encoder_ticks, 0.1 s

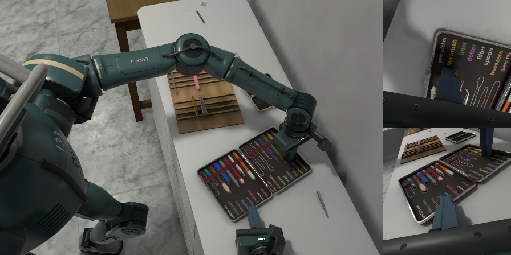R joints 63 7 -71 47 -52 64 -88, 536 99 816, -19 90 -40, 98 21 1, 0. L joints 91 30 -111 48 109 -69 -34, 631 288 806, 9 -10 -99, -75 -67 0, 0. Torso joints 312. Base. Camera 422 -244 1747, -8 52 -85, 99 16 1
2760,2132,1245,2579,1455,2777,1045,0,3082,2394,784,2599,3285,1266,1666,0,312,0,0,2048

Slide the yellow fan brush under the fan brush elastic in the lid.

2760,2130,1241,2575,1451,2777,1045,0,3081,2392,785,2594,3286,1264,1663,0,311,0,0,2048
